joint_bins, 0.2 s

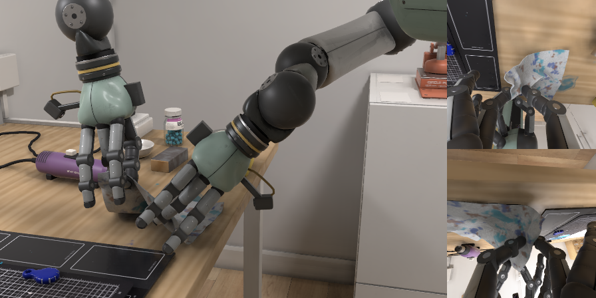R joints 54 -15 -107 91 -23 -58 9, 286 357 44, 36 63 -69, -82 56 8, 0, tips 0 -1 140, 23 103 129, 0 13 148, -23 103 129. L joints 99 80 -116 119 -76 5 -97, 344 388 86, -15 -15 -98, 70 -71 0, 0, tips 0 9 146, 23 -77 145, 0 -7 148, -23 -78 145. Torso joints 709. Camera -371 639 366, 82 -48 -31, -50 -86 -1

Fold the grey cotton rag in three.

128 128 128 128 128 128 128 0 128 128 128 128 128 128 128 128 128 128 128 128 128 128 128 128 128 128 128 0 128 128 128 128 128 128 128 128 128 128 128 128 128
